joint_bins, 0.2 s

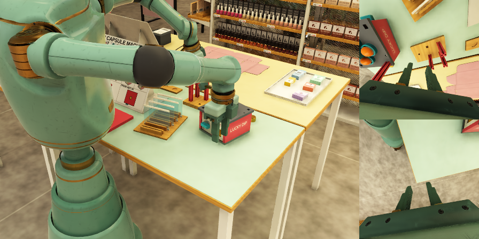R joints 99 24 -114 85 -106 81 -108, 507 -130 223, 0 0 -100, 61 80 0, 37. L joints 94 71 -115 110 83 -70 89, 445 401 184, 27 10 -96, -35 94 0, 34. Torso joints 415. Base. Camera 437 -1048 831, -5 85 -52, 100 5 0

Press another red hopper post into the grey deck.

128 128 128 128 128 128 128 85 119 136 125 141 102 114 200 78 128 128 128 128
